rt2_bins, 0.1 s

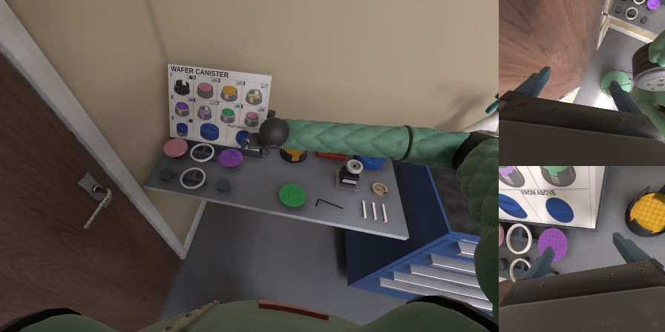R 710 -56 979, 53 16 -83, 11 -99 -12, 110. L -9 453 1543, 47 19 -86, 0 -98 -22, 110. Base. Head -2 52. Camera 135 -4 1593, 62 -2 -79, -3 -100 0

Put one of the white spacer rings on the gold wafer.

0 121 146 128 129 129 133 0 128 128 128 128 128 128 0 128 128 128 128 128
